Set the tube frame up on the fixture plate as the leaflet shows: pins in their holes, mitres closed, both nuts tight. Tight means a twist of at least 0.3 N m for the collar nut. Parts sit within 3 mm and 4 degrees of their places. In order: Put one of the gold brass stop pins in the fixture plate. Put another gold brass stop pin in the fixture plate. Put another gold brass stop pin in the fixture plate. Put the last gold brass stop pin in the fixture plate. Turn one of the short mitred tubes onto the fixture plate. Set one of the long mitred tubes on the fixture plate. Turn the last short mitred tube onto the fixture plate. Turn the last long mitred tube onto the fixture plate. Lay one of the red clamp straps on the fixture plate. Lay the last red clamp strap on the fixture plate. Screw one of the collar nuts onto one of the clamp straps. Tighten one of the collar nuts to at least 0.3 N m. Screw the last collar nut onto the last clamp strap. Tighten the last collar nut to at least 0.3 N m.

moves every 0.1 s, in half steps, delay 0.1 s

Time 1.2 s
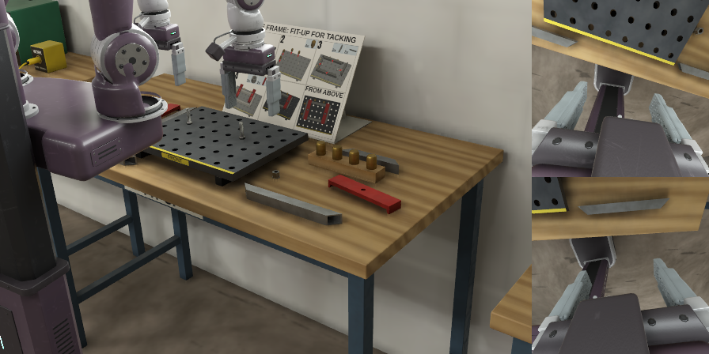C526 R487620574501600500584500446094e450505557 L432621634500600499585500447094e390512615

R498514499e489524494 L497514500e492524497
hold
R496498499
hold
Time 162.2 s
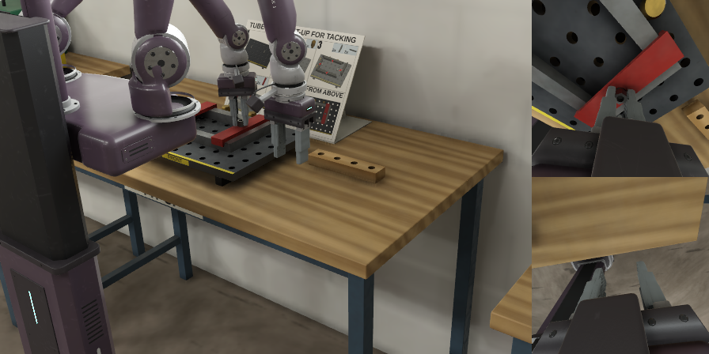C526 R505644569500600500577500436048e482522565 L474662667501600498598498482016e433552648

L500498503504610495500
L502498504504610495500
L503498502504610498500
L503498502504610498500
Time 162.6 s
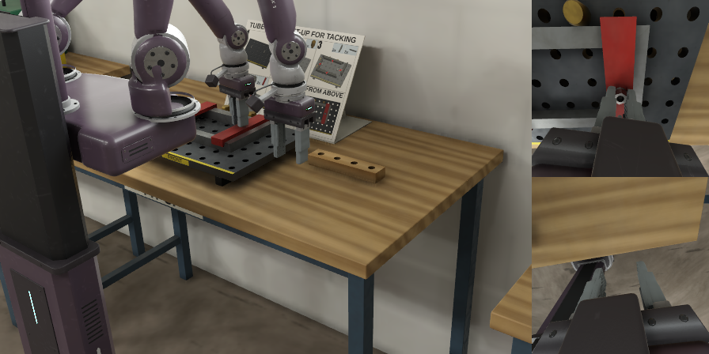C526 R505644569500600500577500436048e482522565 L473662667501600498556498417016e433552648

L503498502502610497500
L504498501502610497500
L503498500504610495500
L503498500504610495500
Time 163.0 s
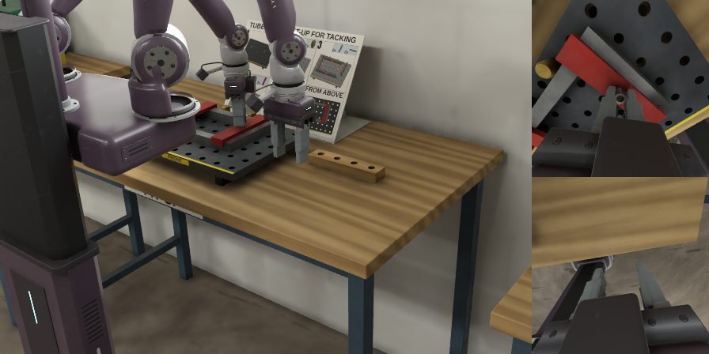C526 R505644569500600500577500436048e482522565 L473662667501600498479498402016e433552648

L503498500502610497500
L504498498502610497500
L502498497502610497500
L502498497504610495500
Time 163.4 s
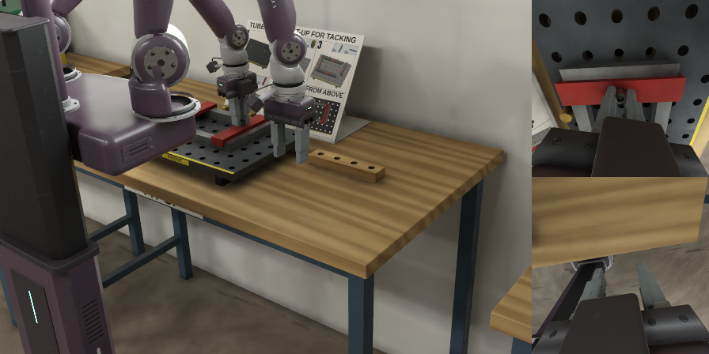C526 R505644569500600500577500436048e482522565 L473662668501600498415500448016e433552648

L502498497504610495500
L501498496504610498500
L501498496502610497500
L500498497502610497500
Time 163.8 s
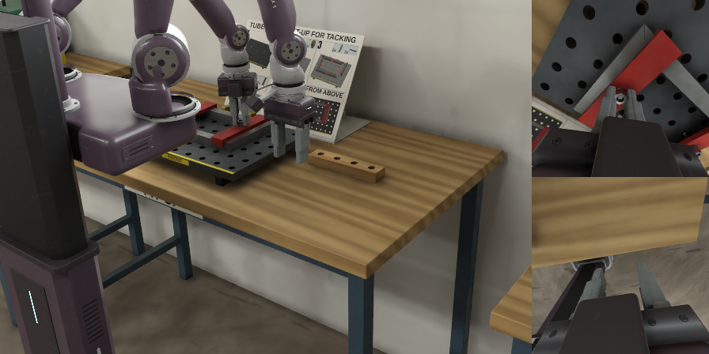C526 R505644569500600500577500436048e482521565 L474662668501600499403501525016e433552648

L500498497502604497512
L500498497502566497500
L497498498500524497500
hold
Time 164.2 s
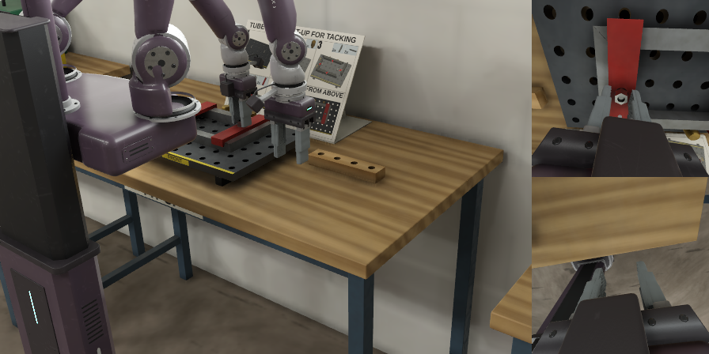C526 R505644569500600500577500436048e482521565 L474662667502600499434502575028e433552648

L497498500500492500500
L497498500500454500500
L498498499497414500500
L498498499497394500500
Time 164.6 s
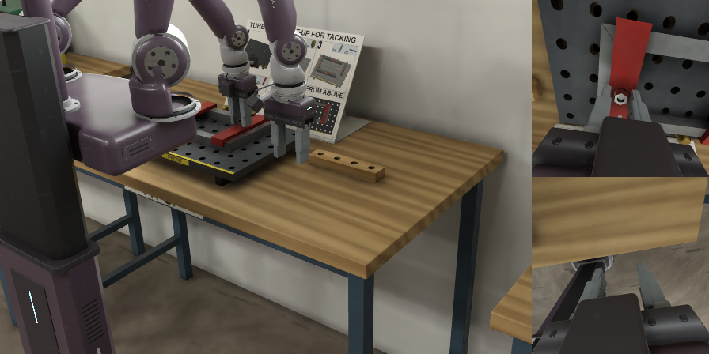C526 R505644569500600500577500436048e482522565 L474662667502600499419502559028e433552648

L497500500497390500500
L497500500497390500500
L497498500497392500500
L496498499497392500500
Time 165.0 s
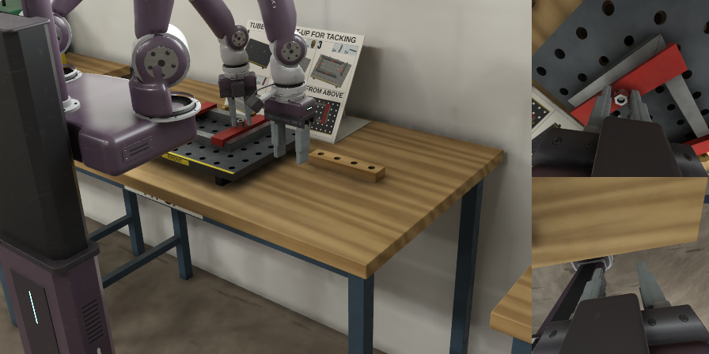C526 R505644569500600500577500436048e482521565 L474662667502600499401502483028e433552648

L496498499497390500500
L498498499497390500500
L498498499497390500500
L498498499497390500500
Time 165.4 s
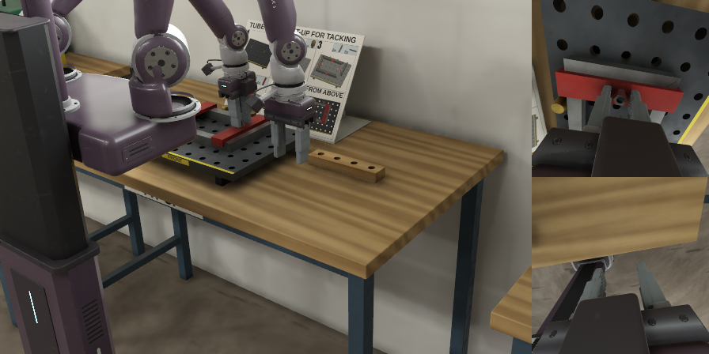C526 R505644569500600500577500436048e482521565 L474662667503600499444500417028e433552648

L497498500497390500500
L497498500497392500500
L497500500496392502500
L497500500497390500500
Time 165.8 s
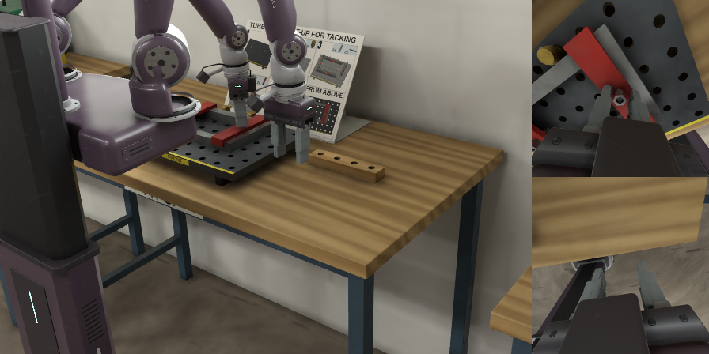C526 R505644569500600500577500436048e482522565 L474662667502600499520498402028e433552648

L497498500497390500500
L498496499497390500500
L498498499497390500500
L498498499497390500500
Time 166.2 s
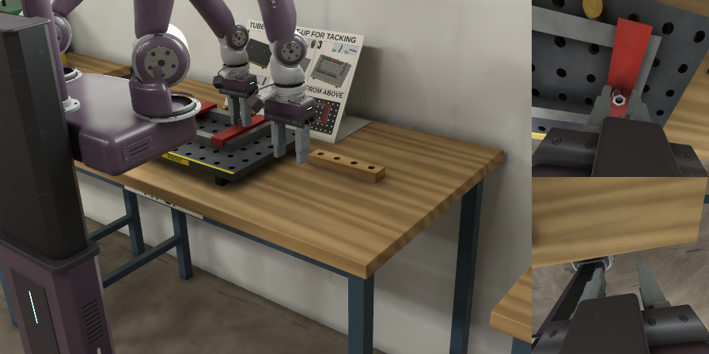C526 R505644569500600500577500436048e482521565 L474662667502600499585498447028e433552648

L497498500497392500500
L497498500497392500500
L496498499497390500500
L496498499498390499500
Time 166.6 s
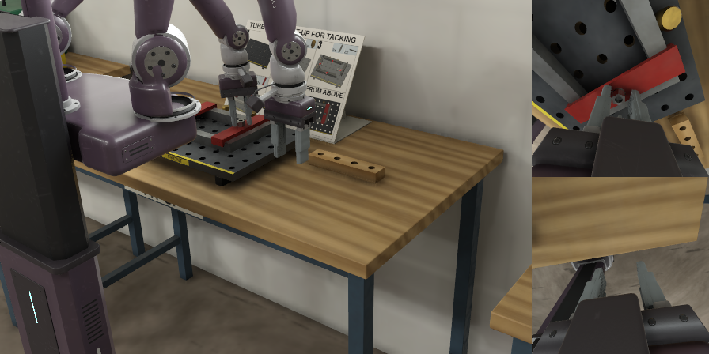C526 R505644569500600500577500436048e482521565 L474662667502600498597499525028e433552648

L497498500498390499500
L498498499497392500500
L498498499497398500500
L498498499500436500500
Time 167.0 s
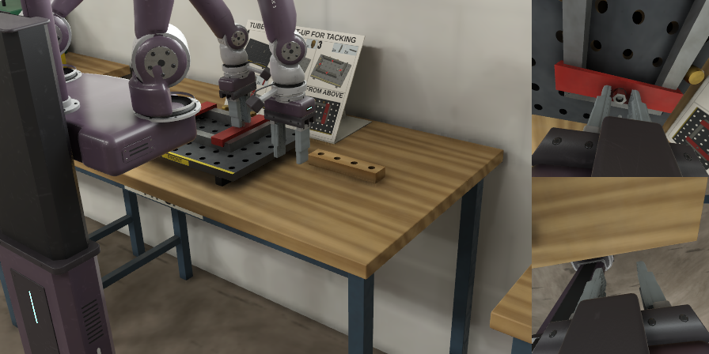C526 R505644569500600500577500436048e482521565 L474662667502600499550500587028e433552648

L497498500500476500500
hold
L497500500500500500472
hold
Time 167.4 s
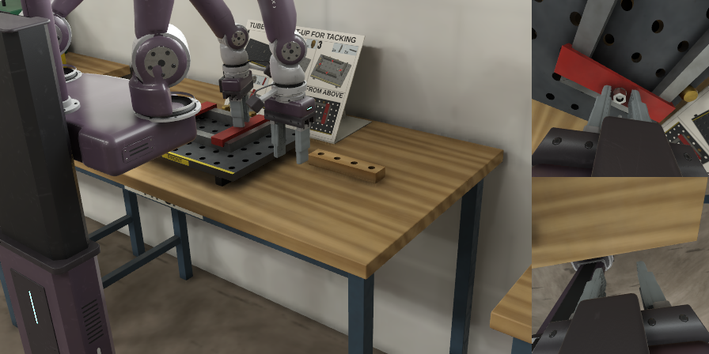C526 R505644569500600500577500436048e482521565 L474662667502600499532500595028e433552648

hold
L497498500
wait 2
L497498500501546498500
L497498500503590500500
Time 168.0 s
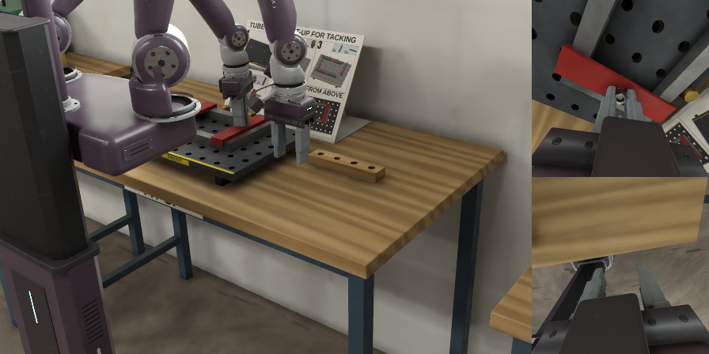C526 R505644569500600500577500436048e482522565 L474662667502600499532500595016e433552648

L497498500503608500500
L499498502504608498500
L499498502504610498500
L499498502504610498500
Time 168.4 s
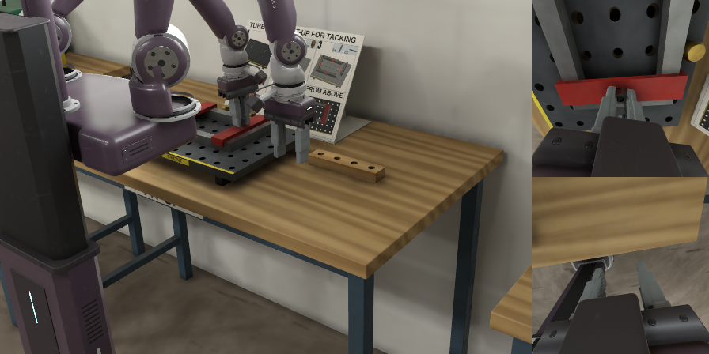C526 R505644569500600500577500436048e482521565 L474662667502600498586499550016e433552648

L499498502504610498500
L500498503504610498500
L500498503502610497500
L500498503504608495500
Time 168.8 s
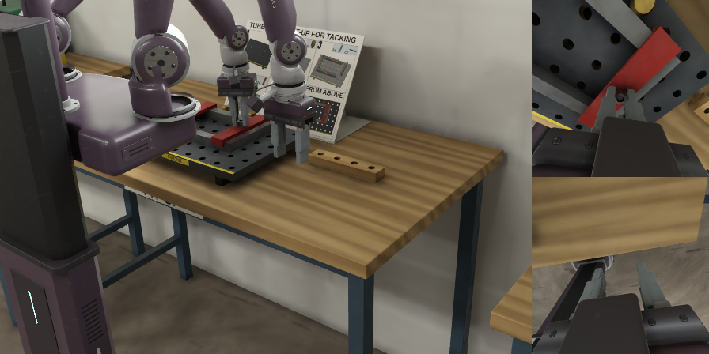C526 R505644569500600500577500436048e482522565 L474662667501600498596498472016e434552648

L502498501504608495500
L502498501502610497500
L502498501502610497500
L502498501502610497500
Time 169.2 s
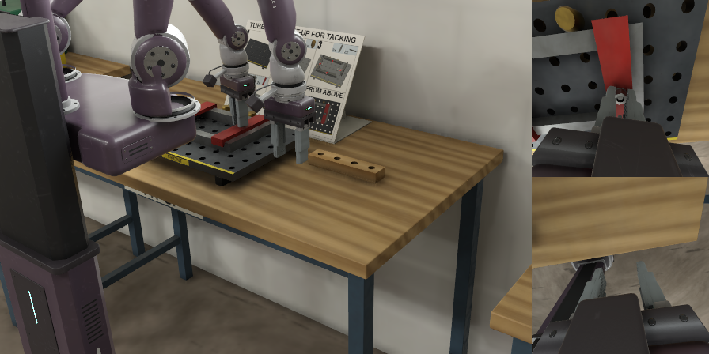C526 R505644569500600500577500436048e482522565 L473662667501600498547498412016e433552648

L503498500502610497500
L503498500502610497500
L503498500504610495500
L503498500504608495500
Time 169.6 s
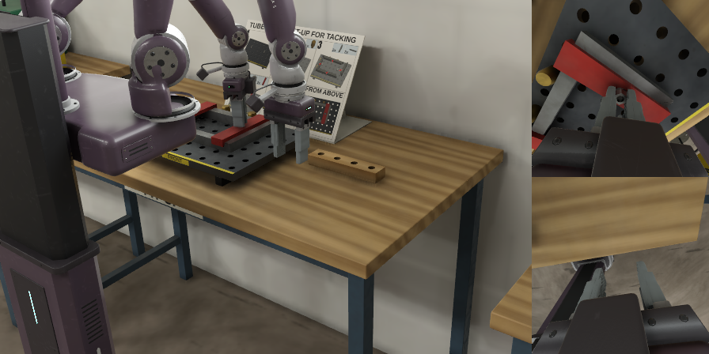C526 R505644569500600500577500436048e482522565 L473662667501600498468498405016e433552648

L501498498504608498500
L501498498504610498500
L502498497504610498500
L502498497502610497500
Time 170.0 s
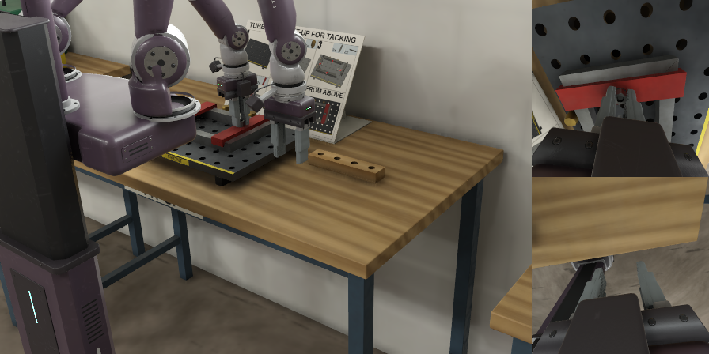C526 R505644569500600500577500436048e482522565 L474662668501600498410500457016e433552648

L500498497502610497500
L500498497502610497500
L500498497502610497500
L500498497502602497512
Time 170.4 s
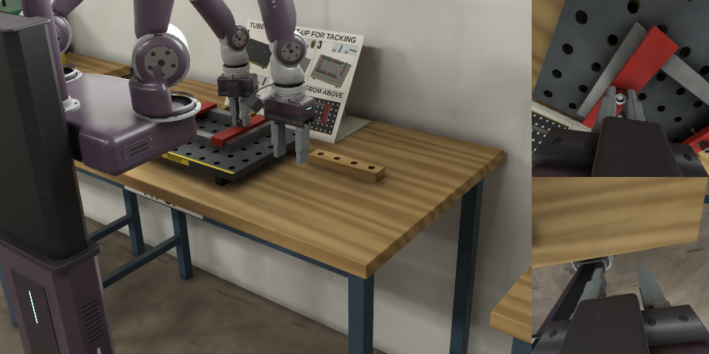C526 R505644569500600500577500436048e482521565 L474662668501600499406501535016e433553648

L500498497502564497500
L500498497500524497500
hold
L497498500500492500500
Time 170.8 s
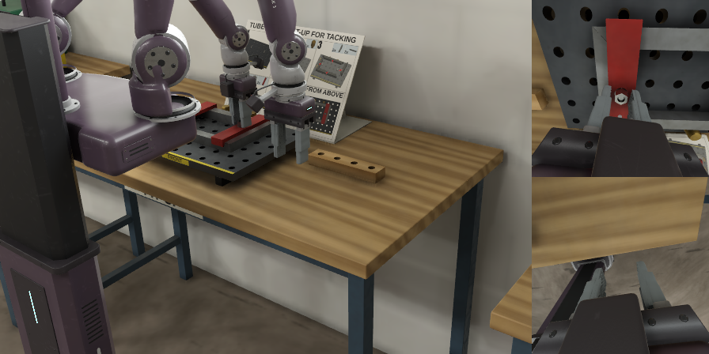C526 R505644569500600500577500436048e482521565 L474662667502600499434502575028e433552648

L497498500500454500500
L496498499498414499500
L496498499497396500500
L497498500497392500500
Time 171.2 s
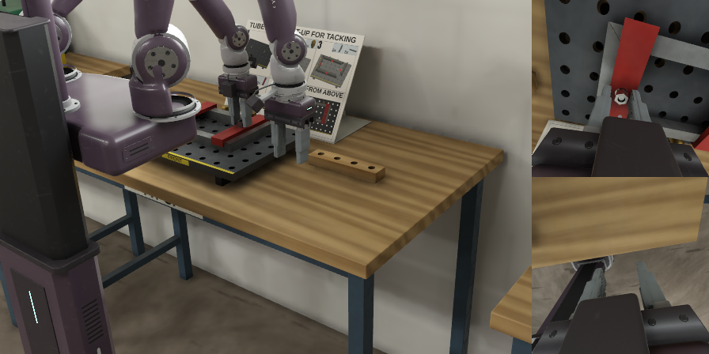C526 R505644569500600500577500436048e482522565 L474662667502600499414502551028e433552648

L497500500497390500500
L497500500497390500500
L498498499497390500500
L498498499497390500500
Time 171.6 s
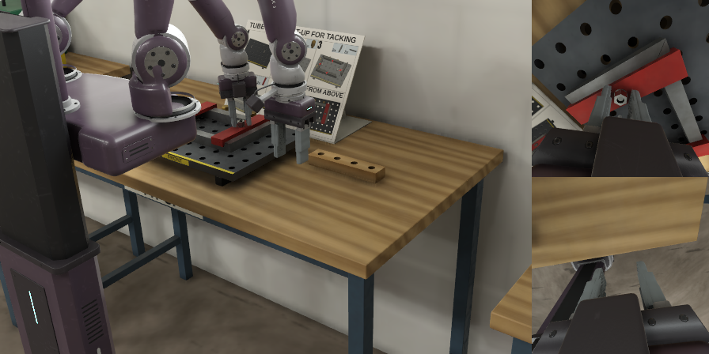C526 R505644569500600500577500436048e482522565 L474662667502600499404502474028e433552648

L497498498497390500500
L497498500497390500500
L497498500497390500500
L497498500496392502500
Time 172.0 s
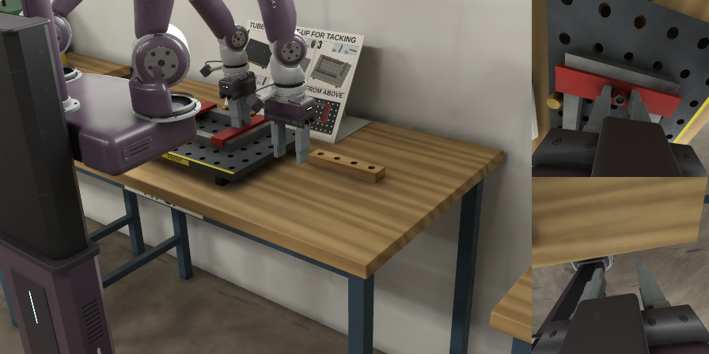C526 R505644569500600500577500436048e482521565 L474662667503600499453500412028e433552648

L498498499496392502500
L498498499497390500500
L497498500497390500500
L497498500497390500500
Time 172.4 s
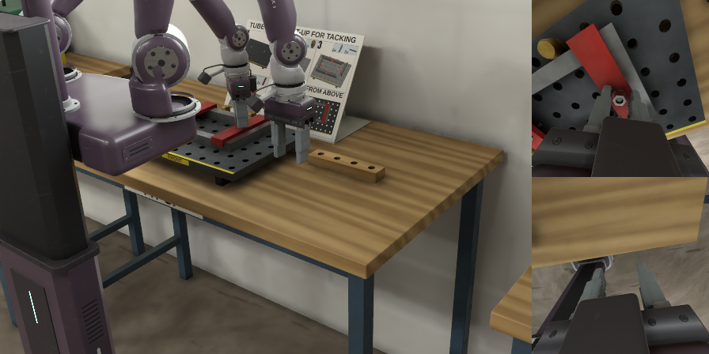C526 R505644569500600500577500436048e482521565 L474662667502600498530498405028e433552648

L497498500497390500500
L498498499497392500500
L498498499497392500500
L497498500497390500500
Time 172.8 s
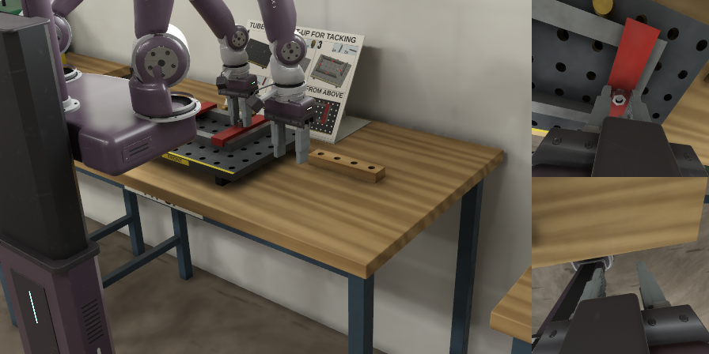C526 R505644569500600500577500436048e482521565 L474662667502600498590497456028e433552648

L497498500497390500500
L497498500497390500500
L496498499499392502500
L496498499499392502500
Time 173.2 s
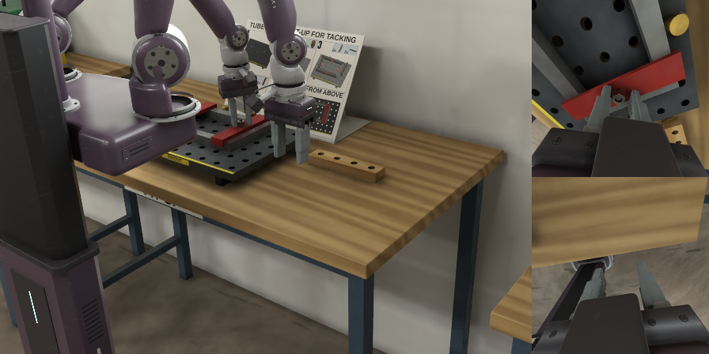C526 R505644569500600500577500436048e482521565 L474662667502600498594498534028e434552648

L498500499497390500500
L498500499498396499500
L497498500500436500500
L496498499500476500500
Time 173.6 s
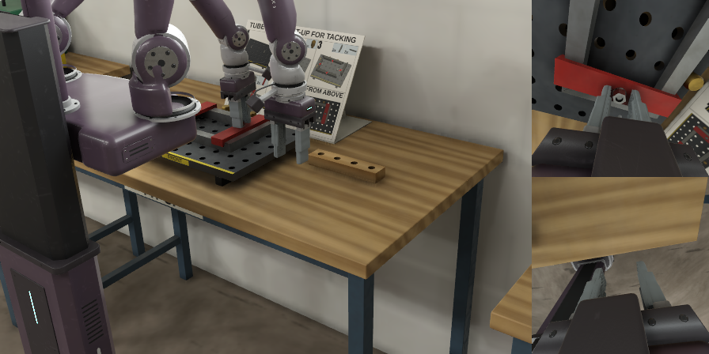C526 R505644569500600500577500436048e482521565 L474662667502600499542500591028e434552648

hold
L497498500500500500472
hold
hold
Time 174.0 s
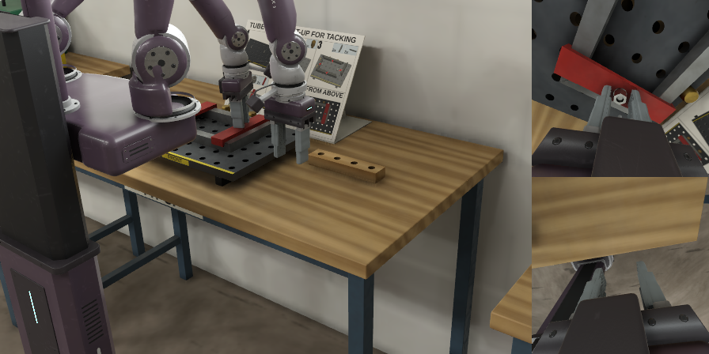C526 R505644569500600500577500436048e482521565 L474662667502600499532500595017e434552648

hold
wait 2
L497498500501546498500
L497498500501590498500
L497498500504608498500
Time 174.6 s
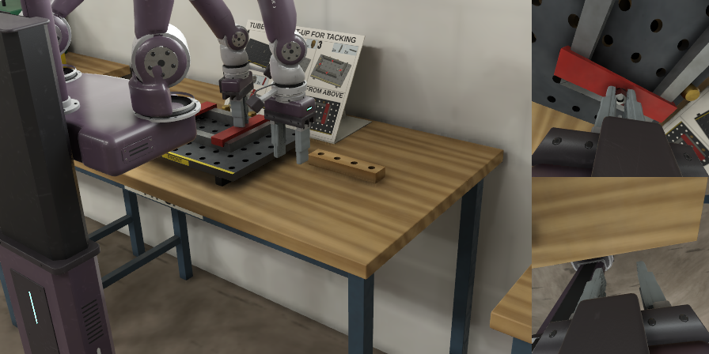C526 R505644569500600500577500436048e482522565 L474662667502600499543500590016e434552648

L499498502504610498500
L499498502504610498500
L499498502504608498500
L499498502504610498500
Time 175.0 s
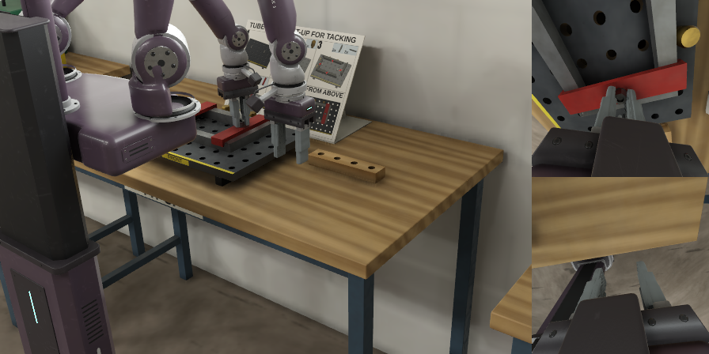C526 R505644569500600500577500436048e482521565 L474662667502600498595499532016e434552648

L500498503502610497500
L500498503502610497500
L502498501504610495500
L502498501504610495500
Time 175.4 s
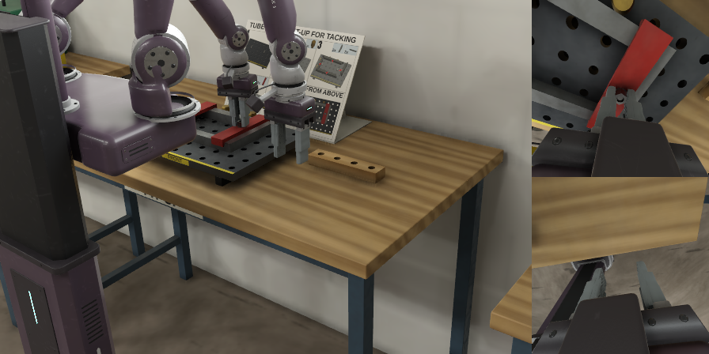C526 R505644569500600500577500436048e482522565 L474662667501600498589498454016e434552648

L502498501502608497500
L502498501502608497500
L502498501502610497500
L503498500502610497500
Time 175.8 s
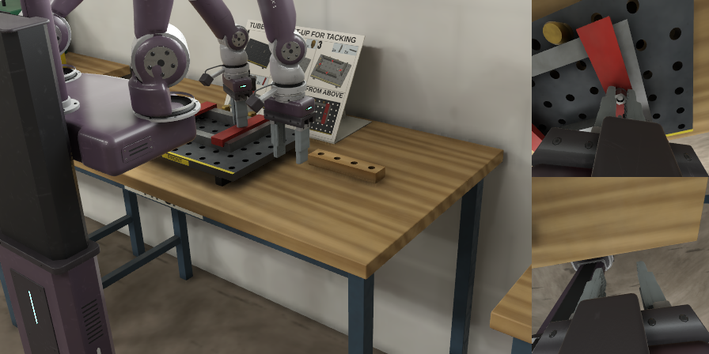C526 R505644569500600500577500436048e482522565 L473662667501600498528498404016e434552648

L503498500502610497500
L503498500504610495500
L503498500504610495500
L501498498504610498500
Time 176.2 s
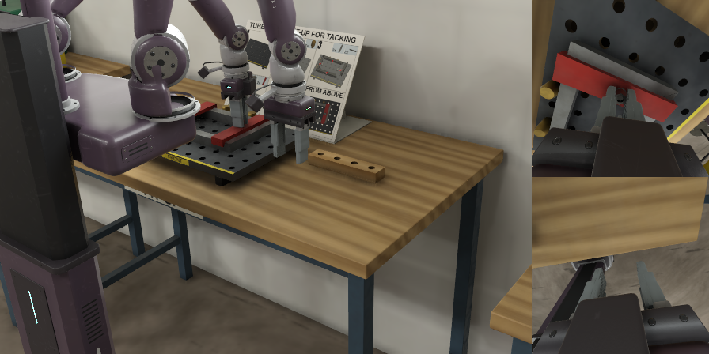C526 R505644569500600500577500436048e482522565 L473662667501600498450499413016e433552648

L501498498504606498500
L497498500498464499500
hold
L497498500
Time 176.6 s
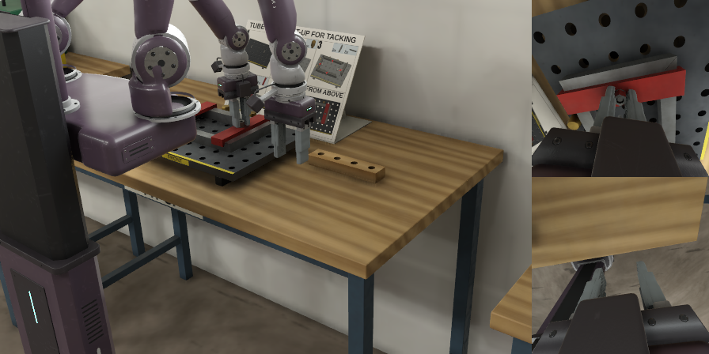C526 R505644569500600500577500436048e482522565 L474662667502600498421500439017e433552648

hold
hold
L497498500500510500500
L497498500500518500500
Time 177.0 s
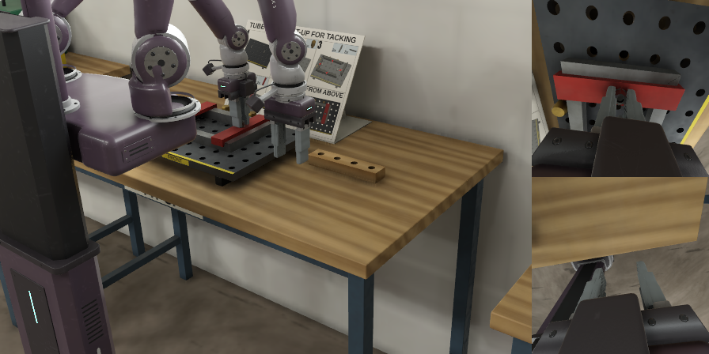C526 R505644569500600500577500436048e482522565 L474662667502600498431500428016e433552648

hold
L497498500503508500500
hold
L497498500500504500500
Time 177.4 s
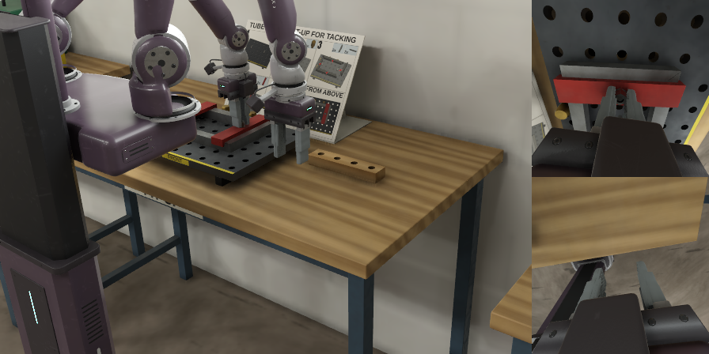C526 R505644569500600500577500436048e482521565 L474662667502600498427500432016e433552648

hold
hold
L497498500500504500512
hold
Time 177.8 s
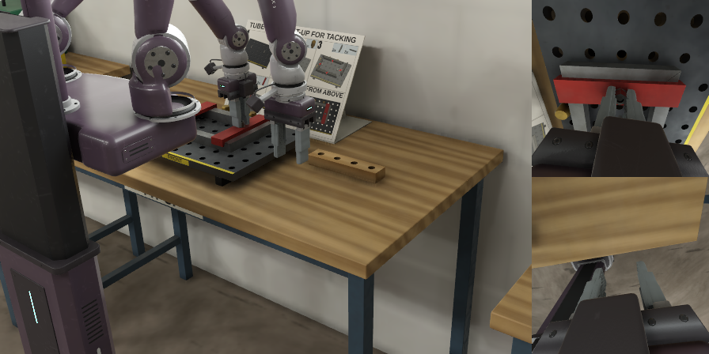C526 R505644569500600500577500436048e482521565 L474662667501600498426500432016e433552648

hold
hold
L498496499
L498478499
L493456500501500498532
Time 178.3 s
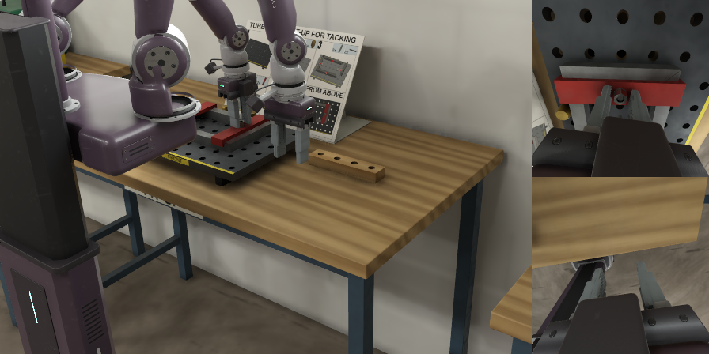C526 R505644569500600500577500436048e482521565 L474662667501600498425500433028e433552648

L472434504
L447420508502500501500
L423416513
L409420515500500503500
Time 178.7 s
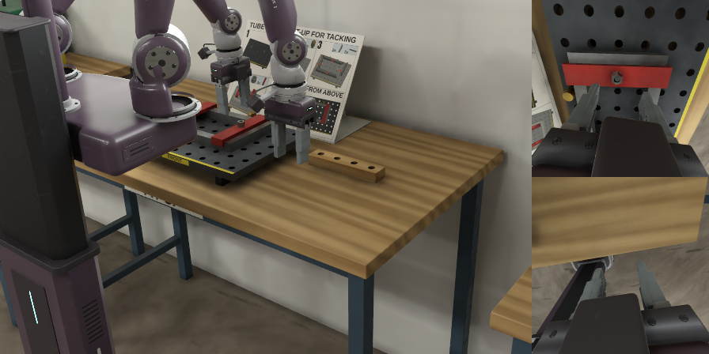C526 R505644569499600500577500436048e482521565 L469650668502600499425501433060e427541647

L406424515502500504500
L413432513
L433448510
L455466507
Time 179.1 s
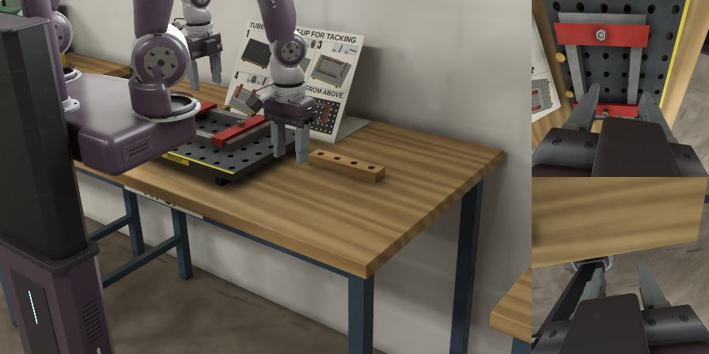C526 R505644569500600500577500436048e482522565 L450634671502600500425501433060e411526644

L476484502
L490494500
L497498500500500503500
hold
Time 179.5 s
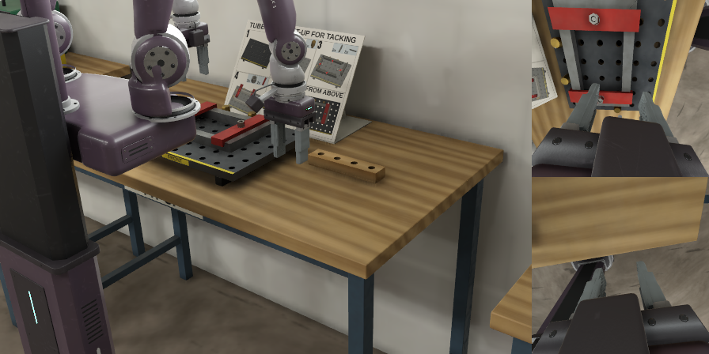C526 R505644569500600500577500436048e482522565 L445630672501600500425501433060e406523643

hold
hold
hold
hold
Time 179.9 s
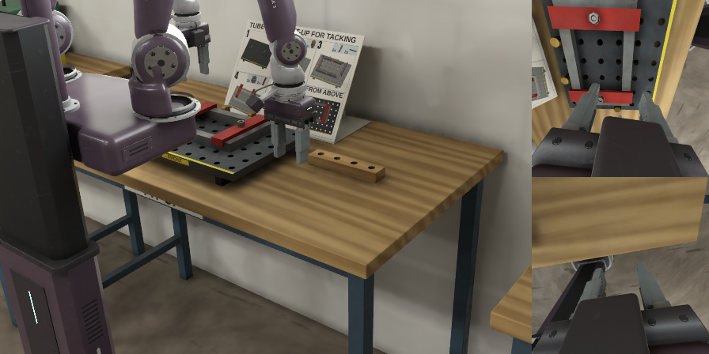C526 R505644569500600500577500436048e482522565 L445630672500600500425500433060e407523643

hold
hold
hold
hold
